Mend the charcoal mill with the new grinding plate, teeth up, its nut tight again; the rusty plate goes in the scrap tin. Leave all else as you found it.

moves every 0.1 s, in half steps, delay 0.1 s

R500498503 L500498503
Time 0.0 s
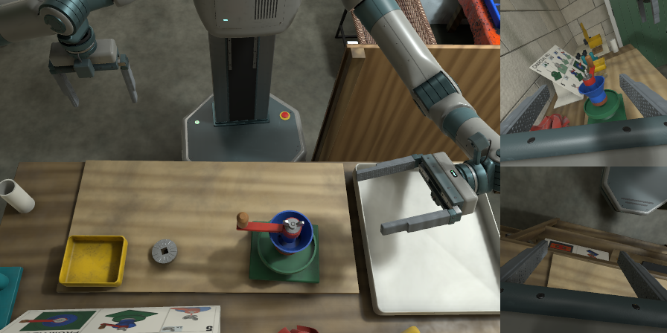C561 R415706405500600500599500511128e345676434 L559685330403515481486530594128e624712419

R500494503 L500494503
R500486503e501490496 L500486503e497486497
R501472501e501476496 L500472503e497472497
R501458501e503460497 L500456503e497456497
R500444503e503450494 L502442504e497444497
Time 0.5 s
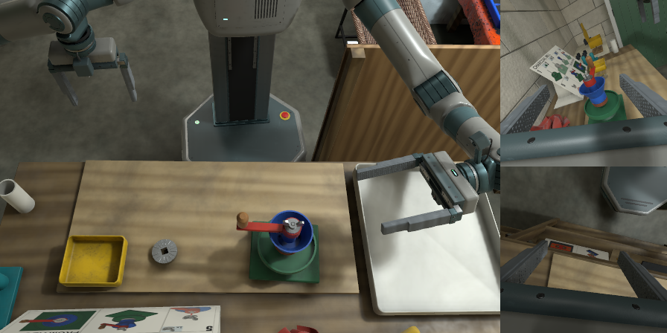C561 R415704405500600500599500511128e345673434 L559682330403515481487530594128e624709419

R500430503e505442491 L503430503e497436494
R500428503e504440490 L501428501e497434494
R501432501e504442493 L501432501e497436494
R503438503e503444494 L500438503e497440497
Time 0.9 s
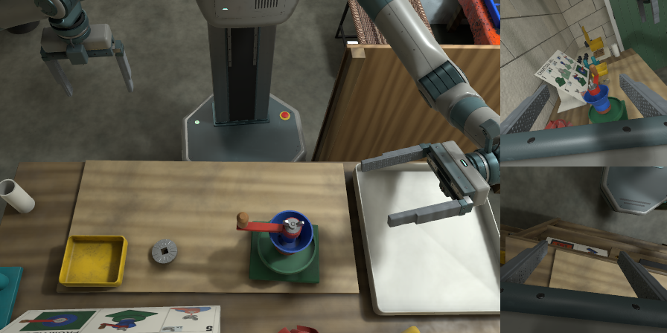C561 R415695405500600500599500511128e345666433 L559673330403515481487530594128e624701418

R501438501e503442494 L500438503e497440497
R500440503e501444496 L500442503e497442497
R500442503e501446496 L500442503e497442497
R500444503e503446497 L500442503e497442497
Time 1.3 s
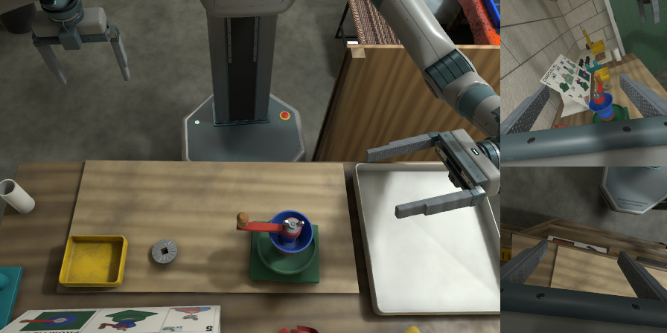C561 R415684405500600500599500511128e346654433 L559662330403515481487530594128e624689418

R501440501e501444496 L500440503e497440497
R501440501e501442496 L502440504e497440497
R503440503e501444496 L502440504e497440497
R502440504e501444496 L503440503e497440497
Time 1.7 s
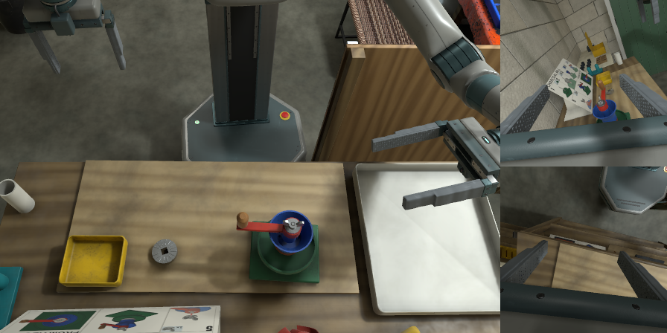C561 R415676405500600500599500511128e346647433 L559654330403515481487530594128e624682418

R502442504e501446496 L501440501e497440497
R500446503e501446499 L501446501e497444497
R500458503e500452503 L500458503e496452499
R500474503e500466503 L500474503
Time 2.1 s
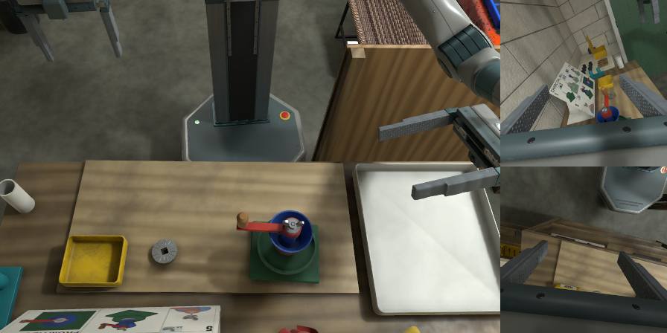C561 R415667405500600500599500511128e346638433 L559645330403515481487530594128e624673418

Re500486500
hold
R501496501
hold
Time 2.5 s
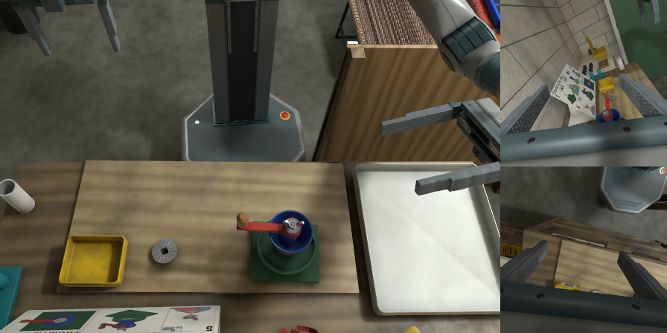C561 R415664405500600500599500511128e345634434 L559642330403515481487530594128e624670419

hold
hold
B500498502
B502491513
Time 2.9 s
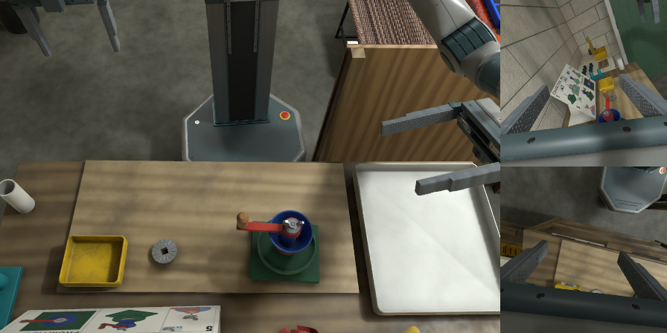C561 R415664405500600500599500511128e345634434 L559642330403515481487530594128e624670419

B506480532
B510469549
B513462559
B513460560
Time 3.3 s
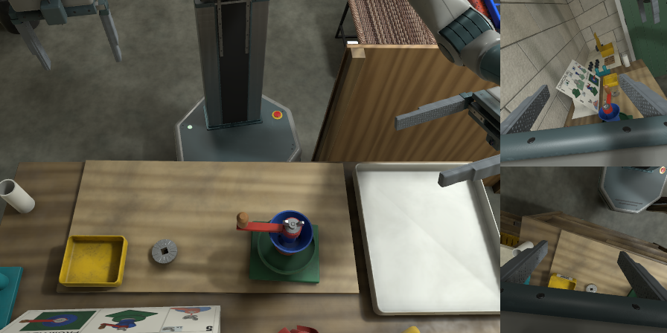C561 R418664391500600500597500523128e345634411 L570642334406515470475530592128e623670429

B512465555
B508474541
B504487521
hold
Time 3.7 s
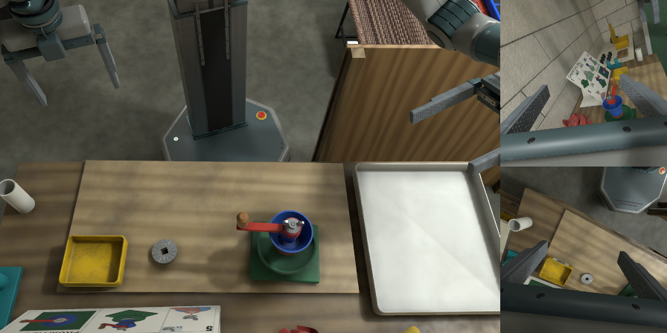C561 R420664376500600501594500534128e346634390 L578642337410515459465530589128e621670439

hold
hold
hold
hold
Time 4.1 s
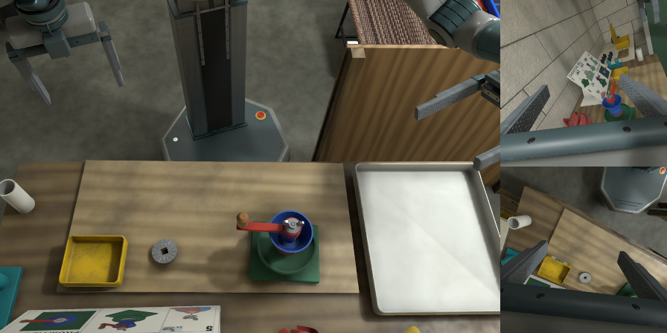C561 R421663377500600500594500534128e346634388 L580642339410515459464530588128e621670440

R502502507500508500460e503492497 L483500495493500496500
R511502515500518500460e500486497 L468500490484498491500
R525506520500538500460e507476490 L441504478471498481500
R538512518500554500460e513474480 L418506468458498472500
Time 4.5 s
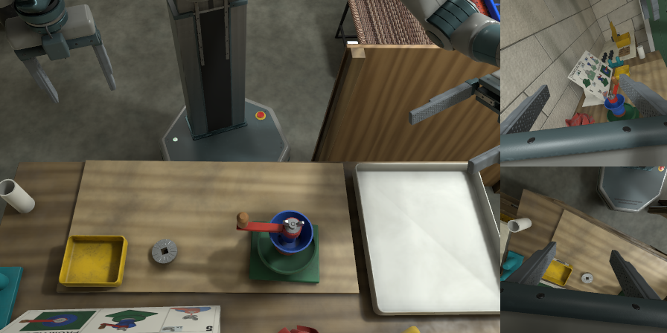C561 R421664378500600500596500529088e346633388 L576642337411515458465535587128e620670439

R549518512500568500468e526478466 L409510465448498462500
R556520508499574499500 L417514469440498459500
R560522503499578499500 L441518481437498453500
R562522503500578500500e547492449 L462522494436500452500
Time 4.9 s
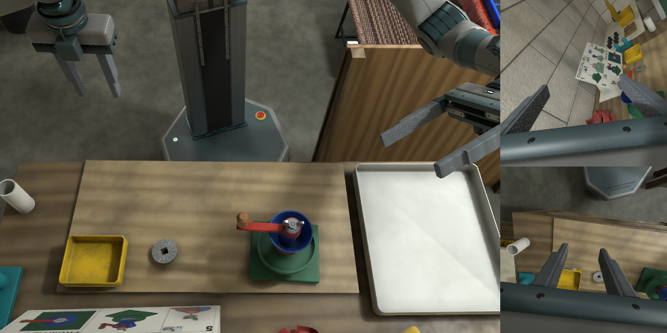C561 R429667379500600500600500493056e349629384 L563644331415521452474564572128e615674436

R564522504501580499500e546492453 L476522502436502449500
R564522504501580499500e552494453 L483524506437504447500
R562520503499580499500e556504451 L485524505440504444500
R561522502499580499500e558506452 L485524505441506443500
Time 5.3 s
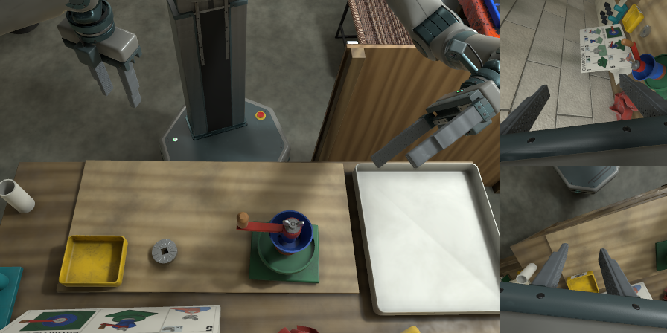C561 R440672379500600500584500446056e359629374 L558649330422527443501591541128e614678439

R561522502500580500500 L482526505444506443500
R561522502500580500500 L482524505445508441500
R562522503500580500500 L483524506447510440500
R562522503499580499500 L485524505449510440500
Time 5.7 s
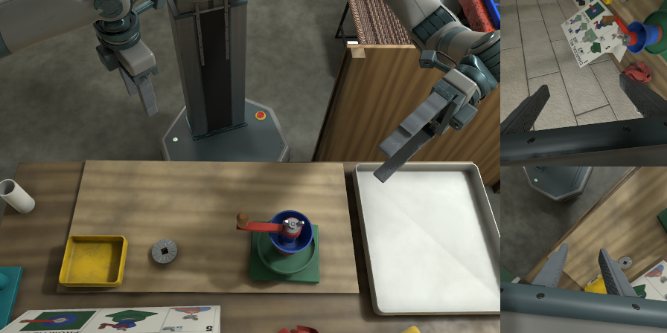C561 R450676380499600500553501415056e369630367 L555653330430533437534593512128e615680441

R562522500499580499500 L486524506451512438500
R561524502499580499500 L483524506452512440500
R561524502500580500500 L483524506454514438500
R561524502500580500500 L483526506456516435500
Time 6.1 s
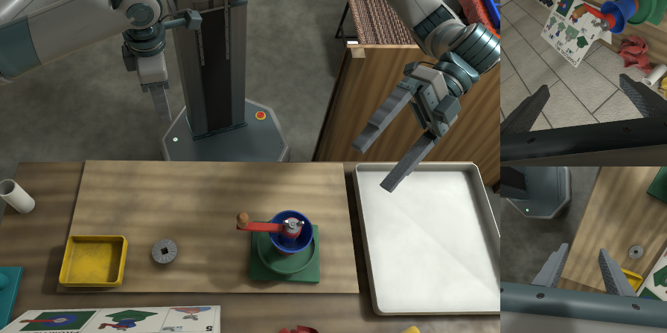C561 R458679379500600500517500401056e377631362 L553657331437538432560579488128e616680443

R561522502500580500500 L485524508458516434500
R562522500499580499500e565508473 L486524509461518434500
R561522502499580499500e558508475 L491522513462520432500
R562522497499578499500 L496522516463522431500
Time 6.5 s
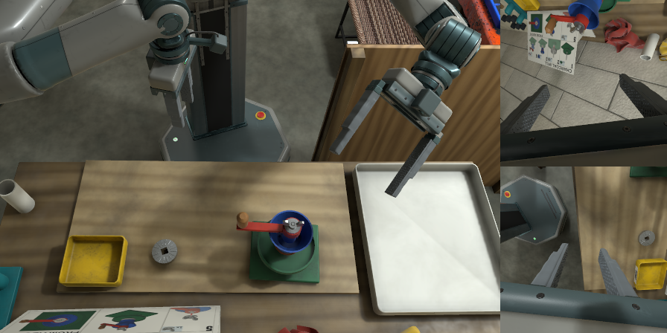C561 R469683379500600500468500405056e390633357 L550662332447545428583543465128e618678444

R563516485499576499500 L502522521465522429500
R567510466500570500500 L505522524466524428500
R570500436500564500500e552472482 L508522527469526428500
R570490412499556499500e549462485 L508522527470528426500
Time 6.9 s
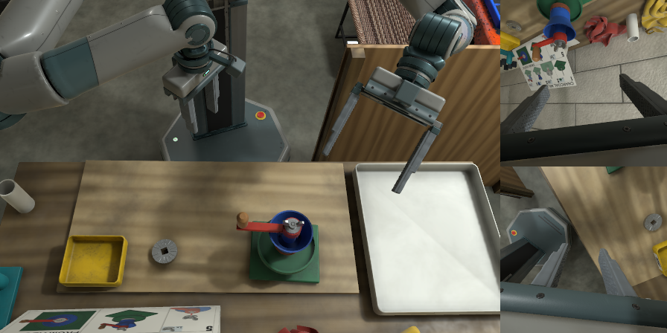C561 R480686375499600501433500425056e400634353 L551666335456550425586500449128e622674446

R571482391499552499500e549462485 L510522528473528426500
R572480381499548499500e556476486 L507522528476530426500
R571480375499548499500 L508522527479530426500
R573478374497548500500 L510518525480532427500
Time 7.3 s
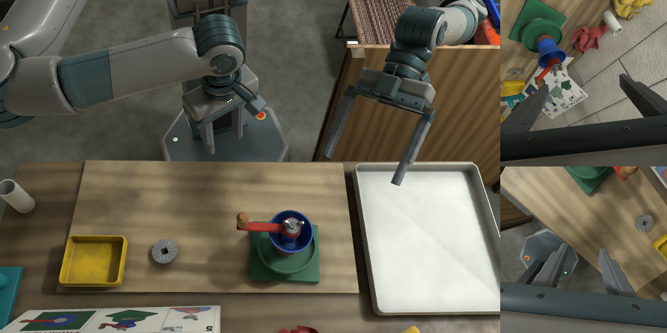C561 R490684360500600501417500444056e406629352 L552669338465555424572463440128e625670447

R571480375497548500500 L510522528483534427500
R574480378496546499500 L508522529486534427500
R580486384496548499500 L507522528487536428500
R585498393496548499500 L508522529490536428500
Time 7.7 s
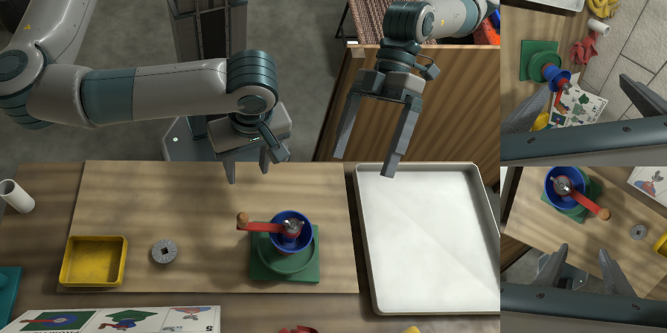C561 R504681337500600501404500471056e421626349 L554673343476561425533432435128e629662447

R591516410499550499500 L508522529491538430500
R593528425497548500500 L508520529494540429500
R580532446496540499500 L507520528497540432500
R561526464496528499500 L507520528500540432500
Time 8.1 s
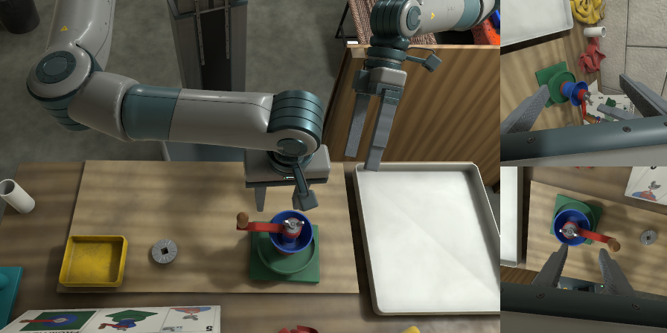C561 R517683325499600502400499495056e435626349 L555676347484565426496425434128e630657447

R535516480496516499500 L505520530502542433500
L505520530503544432500
L505520530504546433500
L505522530506546435500
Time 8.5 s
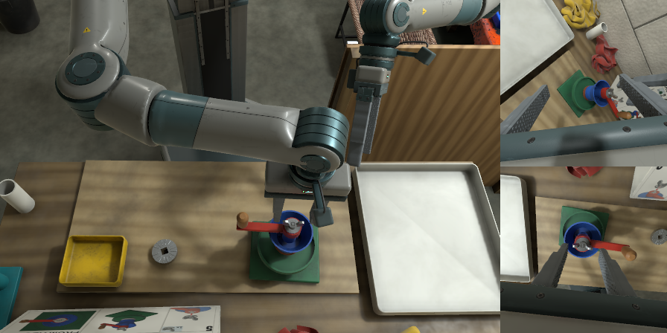C561 R524686322500600500400500505056e444627350 L557680352493571430449437441128e631648444

R499498501 L505522530509546437500
L507522528510546439500
L505522530512548440500
L505520530513550441500
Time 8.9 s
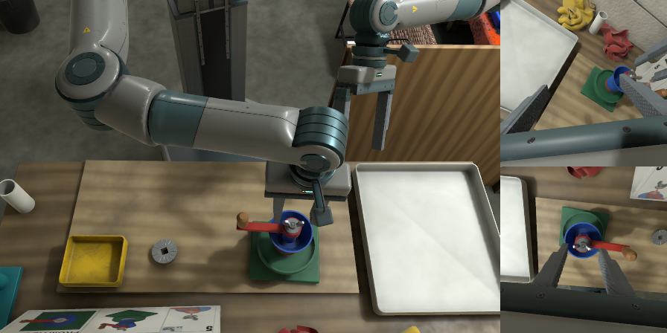C561 R524686322500600500400500505056e444627350 L558684355500575434421460454128e631643442

L505520530515550446500
L505518527515546448500
L504514522513538460500
L502510518509528470500
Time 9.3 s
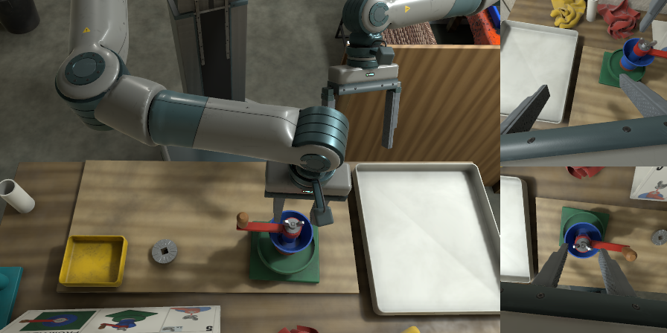C561 R524686322500600500400500505056e444627350 L559687359507579439404489476128e630637439

L500506511506516484500
L499502507502508491500
hold
hold
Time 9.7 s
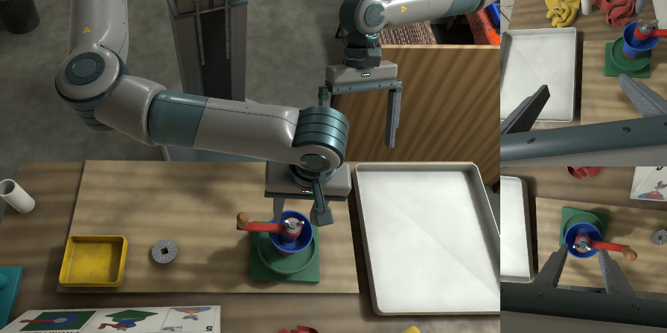C561 R524686322500600500400500505056e444627350 L559689361509580441401500485128e630635437

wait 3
R497496503 L497496503
R499496504
hold
L497496503
hold
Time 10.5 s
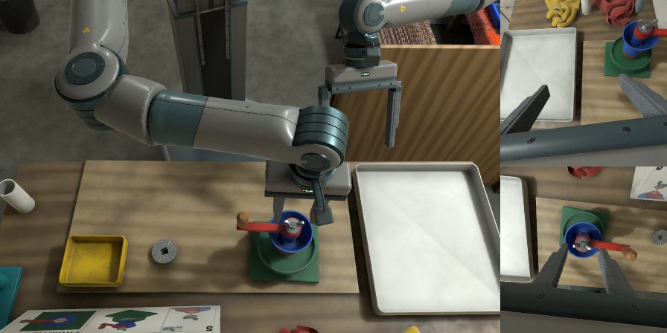C561 R524686322500600500400500505056e444627350 L559688361509580441401500485128e630634437

hold
R497504503
R497514503
R497530503
R497542503500502500500
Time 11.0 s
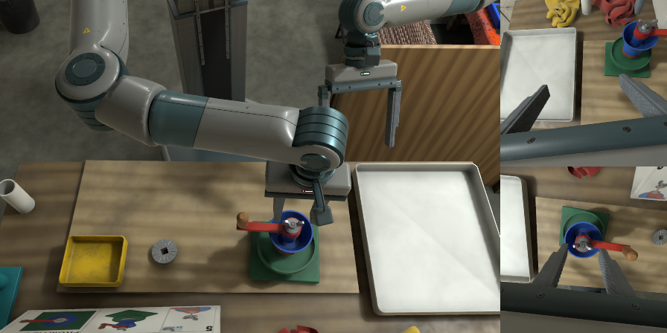C561 R524688322500600500400500505056e444628350 L559688361509580441401500485128e630634437

R497546503
R497544503
R497534503
R499522501
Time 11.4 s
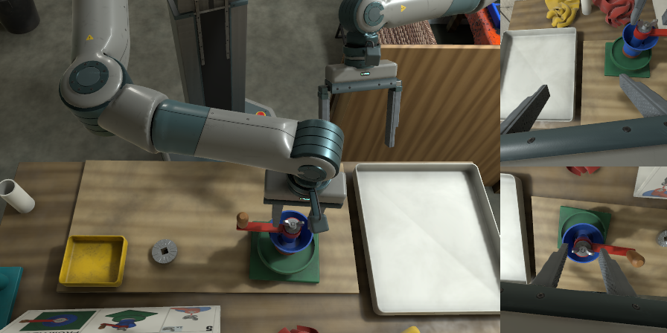C561 R524695322500600500400500506056e443632351 L559688361509580441401500485128e630634437

hold
hold
hold
hold
R497498503501500499474
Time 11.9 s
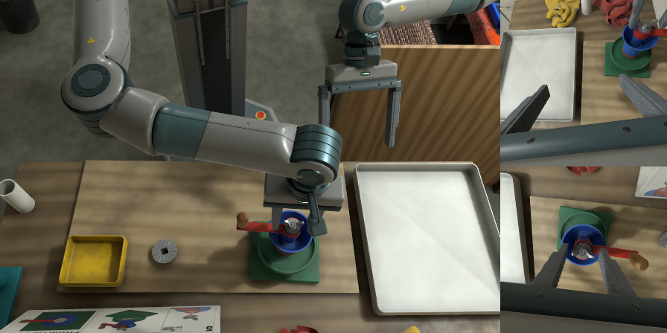C561 R524697322500600500400500506056e444633351 L559688361509580441401500485128e630634437

hold
hold
R496498502500500500500
R496498502500496500500
R496498502500486500500
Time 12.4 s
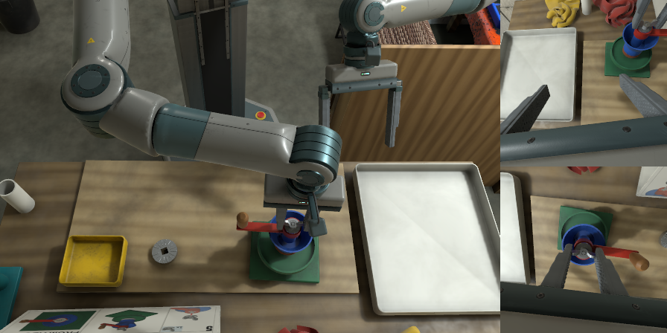C561 R524697322500600500400500506041e443633351 L559688361509580441401500485128e630634437

R496498502500470500500
R496498502500448500500
R496498502500430500500
R496498502500416500500
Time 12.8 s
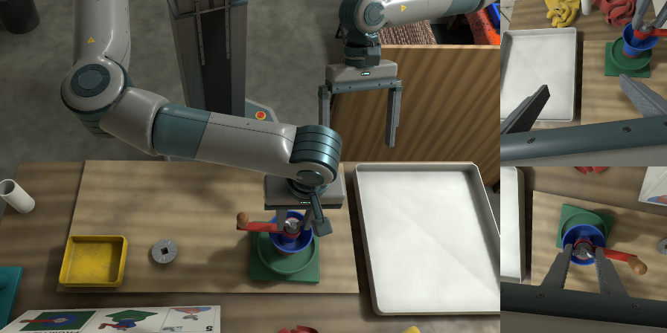C561 R524697322500600500400500493041e443633351 L559688361509580441401500485128e630634437

R496498502500410500500
R496498502500412500500
R496498502500424500500
R496498502500442500500
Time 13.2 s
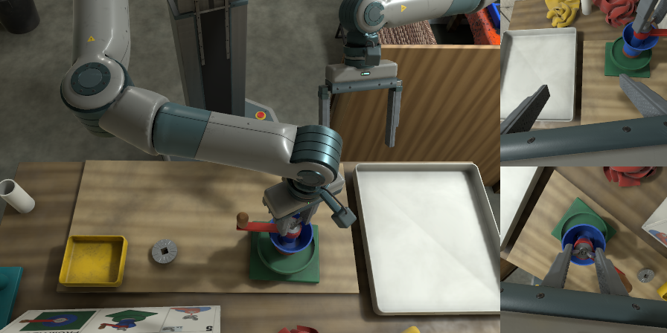C561 R524697322500600500414500449041e443632351 L559688361509580441401500485128e630634437

R496498502500462500500
R496498502500478500500
hold
hold
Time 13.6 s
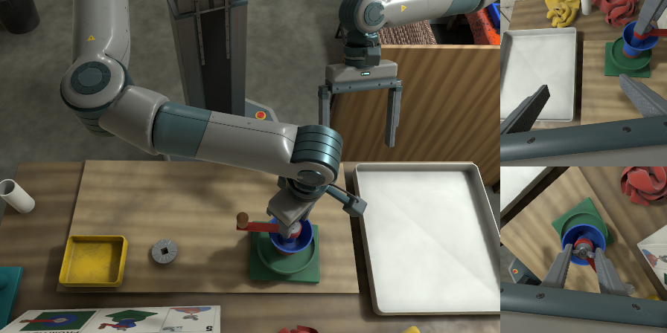C561 R524697322500600500430500428041e444632350 L559688361509580441401500485128e630634437

hold
hold
R496498502500500500515
R496498502500500500511
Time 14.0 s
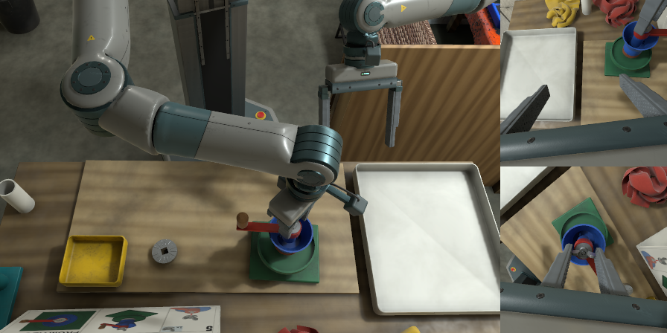C561 R524697322500600500432500427042e444632350 L559688361509580441401500485128e630634437

hold
hold
R489496509
R475490518
R476488535
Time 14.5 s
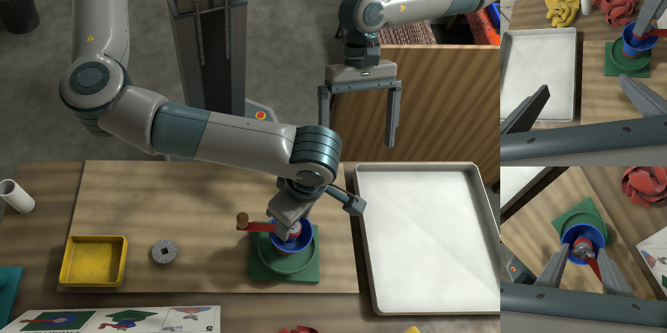C561 R523697322500600500432500427052e442632350 L559688361509580441401500485128e630634437

R495486555
R513488548
R519492515
R522494476500504500500
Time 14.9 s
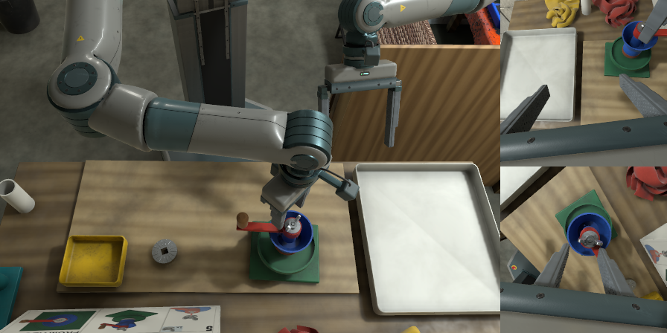C561 R522695329500600500432500427052e440632350 L559688361509580441401500485128e630634437

R528498455500512500500
R541498456500518500500
R549498464499522499500
R553498484499522499500
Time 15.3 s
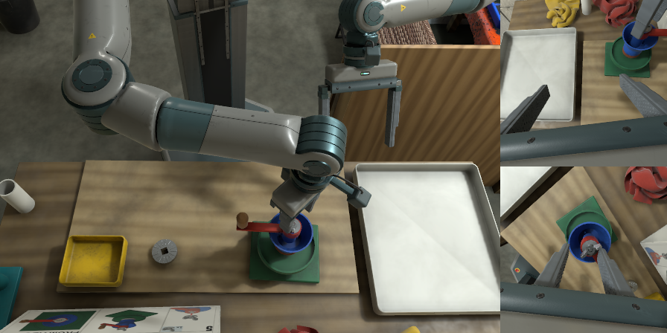C561 R527695323500600501427500431052e449631351 L559688361509580441401500485128e630634437

R548498507499522499500
R537496528499522499500
R520496543499522499500
R502496554499522499500
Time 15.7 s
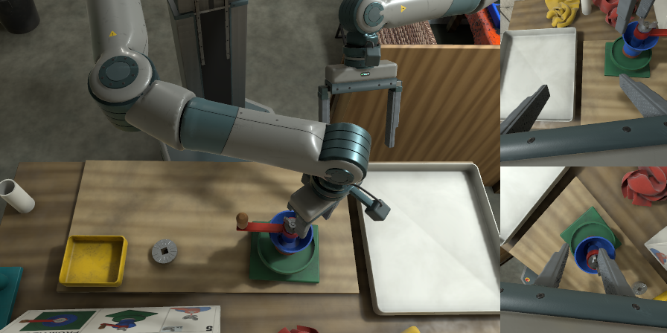C561 R534695323500600501420500440052e454631352 L559688361509580441401500485128e629634437

R482498554500522500500
R465498547500522500500
R453498530501522499500
R451498506501522499500
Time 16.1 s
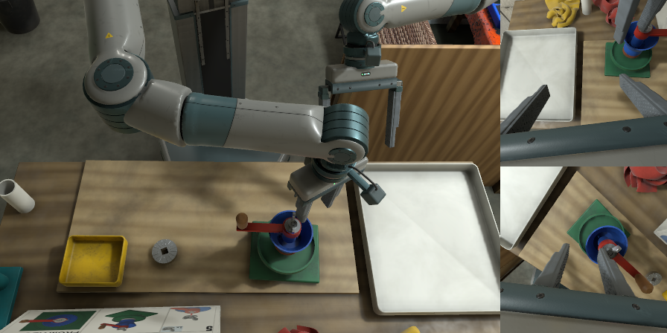C561 R534695330500600500414500449052e451631352 L559688361509580441401500485128e630634437

R455498481503524500500
R467498462501524501500
R481498444501524501500
R499498439500522500500
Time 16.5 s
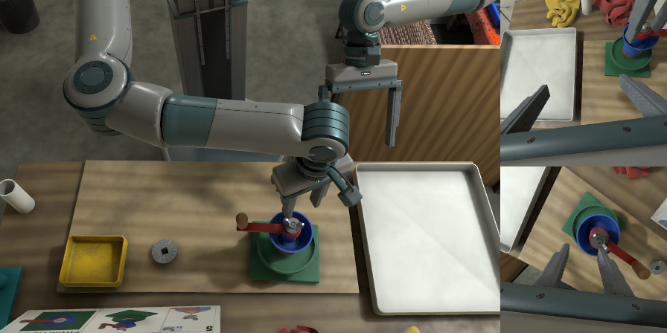C561 R527694329501600500408501461051e445632351 L559688362509580441401500485128e630634437

R516498438500522500500
R533498449497522500500
R544498467499522501500
R545496493497522500500
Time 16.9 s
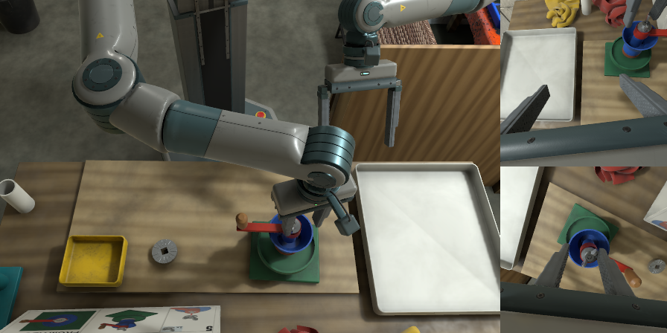C561 R529695320500600501404501473052e450631352 L559688361509580441401500485128e629634437

R542496517497522500500
R531496537499522499500
R518496552499522499500
R499498557499522499500
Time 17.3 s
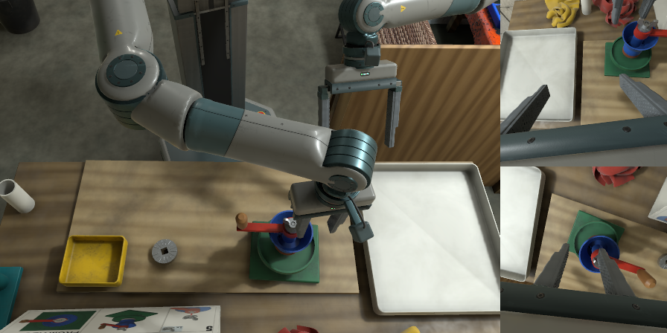C561 R536694320500600500401500486052e457631353 L559688361509580441401500485128e629634437

R484498556501522499500
R468498541501522499500
R455496519501524499500
R452498493500524500500
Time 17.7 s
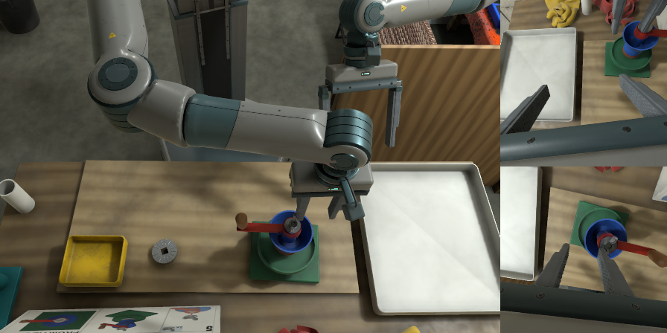C561 R534694328500600500400500498051e450632352 L559688362509580441401500485128e630634437

R452498472501524501500
R461498453501522501500
R475498439501522501500
R495498435500522500500
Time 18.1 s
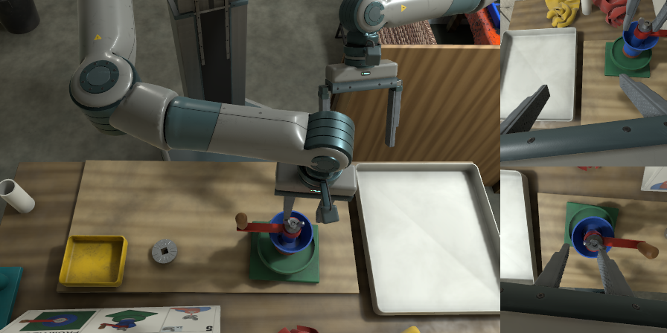C561 R528694325500600500400500510051e447632351 L559688362509580441401500485128e630634437

R512498440500522500500
R529496459499522499500
R539496479497522500500
R543496504497522500500
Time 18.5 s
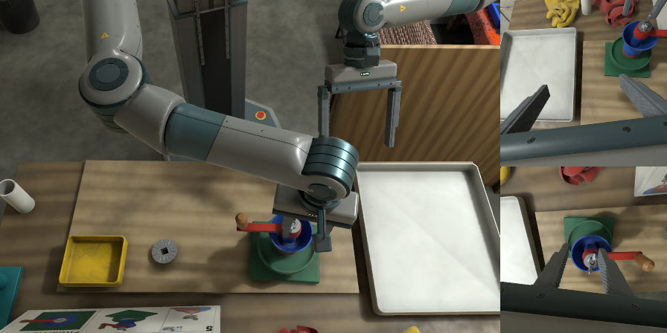C561 R529694315500600501402500522052e452631352 L559688361509580441401500485128e629634437

R542496525497522500500
R531496543499522499500
R518496554499522499500
R498498555501522499500
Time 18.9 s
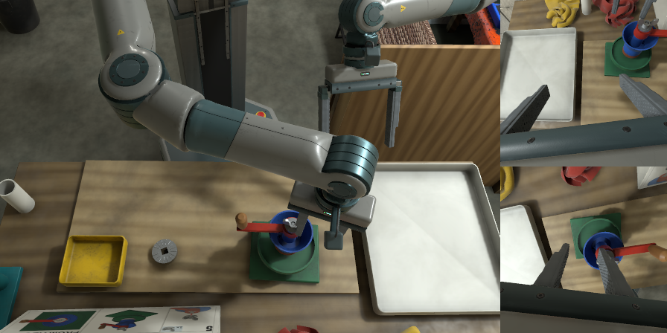C561 R535694316500600500406500534052e458630353 L559688361509580441401500485128e629634437

R478498548500524500500
R462498530501524499500
R449498508503524500500
R444498487503522500500
